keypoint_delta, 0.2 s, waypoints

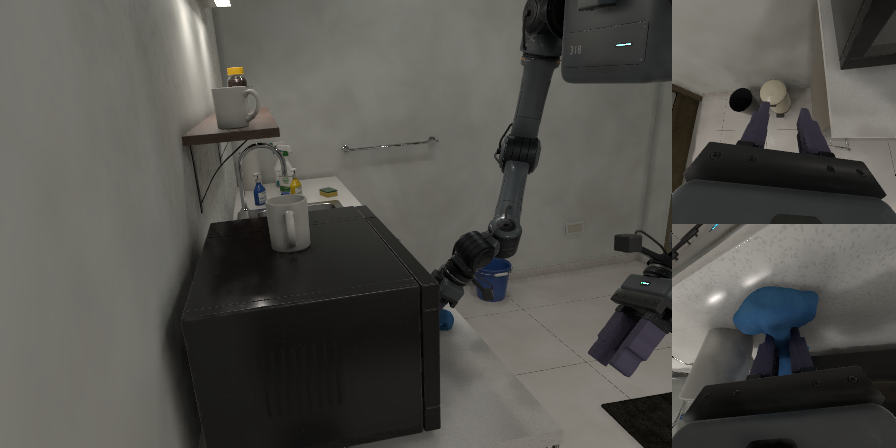R 178 572 1027, -52 84 18, -11 14 -98, 20. L 344 389 544, -67 70 -26, -3 31 95, 40. Base. Camera 1509, -2 30 95, 100 8 0

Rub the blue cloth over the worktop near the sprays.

R502502500501503489504500505 L501500500 B500500500
